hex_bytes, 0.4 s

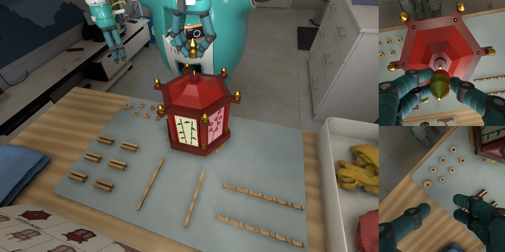R -252 293 587, 1 100 -3, 50 -3 -86, 30, tips 0 -24 145, 12 23 146, -12 23 147. L -4 233 467, 1 100 0, 85 0 -52, 17, tips 0 17 145, 12 -18 147, -12 -16 146. Base. Camera 1340, -5 74 67, 100 7 0

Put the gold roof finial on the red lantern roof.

800800800800800800C3580080080080080080080080080080A7F3924800800800FAC800800800800800800800800800800800800
